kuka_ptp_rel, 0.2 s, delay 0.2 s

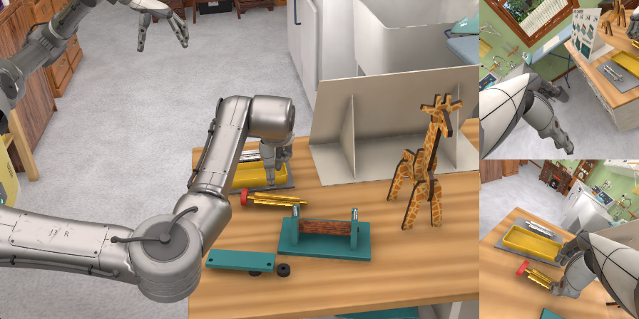R joints 72 35 -55 91 83 -66 -2, 691 17 98, -5 2 -100, 36 93 0, 44, tips 14 20 134, 25 81 136, 7 81 136, -11 43 71. L joints 15 82 22 130 82 -96 40, 490 464 266, 0 0 -100, -100 0 0, 104, tips 9 10 133, 25 -112 135, 6 -113 135, -11 -113 131. Torso joints 643. Camera 510 -903 758, 10 83 -55, 98 -17 -8

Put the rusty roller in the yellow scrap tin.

R: PTP_REL {A1 0.24, A2 1.20, A3 0.87, A4 -0.86, A5 0.91, A6 -0.71, A7 -2.08}
R: GRIP(44.2)
